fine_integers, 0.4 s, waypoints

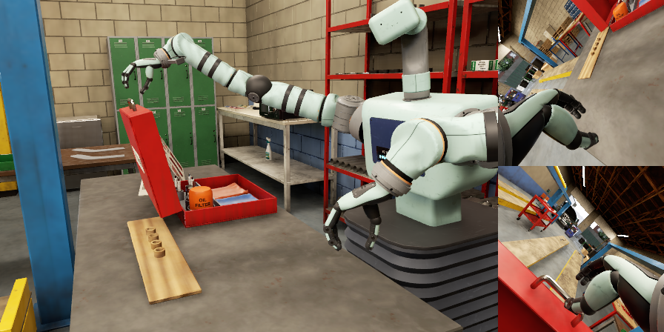R 678 -527 424, 39 0 -92, 92 -1 39, 35, tips 13 15 104, 18 63 105, 3 63 105. L 428 262 166, 0 0 -100, -83 56 0, 38, tips 13 -14 105, 18 -65 105, 3 -65 105. Base. Camera 823 778 448, -36 -91 -22, -93 38 -3
67820,-52693,42418,20074,19938,4092,3524,1260,1533,10449,1774,6327,10548,338,6307,10546,42814,26219,16610,-14649,27777,-59,3843,1286,-1378,10455,1779,-6511,10524,343,-6451,10536,0,0,0

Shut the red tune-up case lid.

69071,-52620,38637,20066,19944,4092,3549,1268,1483,10442,1804,6348,10547,334,6380,10551,42816,26226,16608,-14648,27770,-49,3858,1288,-1388,10456,1780,-6457,10561,338,-6432,10509,2,19,0
